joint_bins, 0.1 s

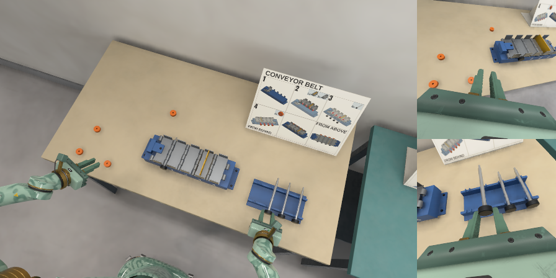R joints 44 72 -60 110 37 -48 -106, 542 -388 78, 76 -1 -64, 0 -100 1, 29. L joints 114 81 -125 132 51 -43 -113, 481 292 177, 72 -26 -64, -34 -94 0, 15. Torso joints 350. Base. Camera 326 -229 1219, 35 13 -93, 34 -94 0

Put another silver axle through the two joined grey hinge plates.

128 122 130 139 127 108 142 44 128 128 128 128 128 127 129 36 128 128 128 128
